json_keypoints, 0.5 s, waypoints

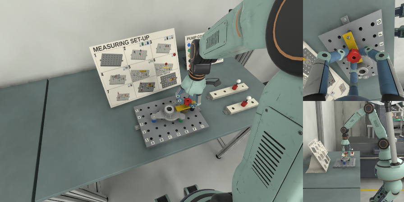R 382 -93 105, 0 0 -100, -65 76 0, 28, tips 0 -21 146, 19 11 146, -20 12 146. Base. Head -18 52. Camera 45 187 624, 59 -19 -79, -31 -95 0
{"arm": {"points": [381.6, -92.9, 225.4, 397.5, -111.0, 105.3, 365.9, -74.2, 105.4], "thumb": [0.0, -21.0, 146.0], "index": [19.1, 11.3, 146.0], "middle": [-20.1, 12.1, 146.0]}, "base": [0.0, 0.0, 0.000], "head": [-0.311, 0.907]}

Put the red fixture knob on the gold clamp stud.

{"arm": {"points": [381.6, -93.2, 221.7, 391.8, -106.5, 101.7, 372.0, -79.4, 101.7], "thumb": [0.0, -1.1, 136.0], "index": [-6.9, -1.7, 130.0], "middle": [5.9, -3.0, 130.0]}, "base": [-0.6, 0.0, 0.000], "head": [-0.308, 0.907]}
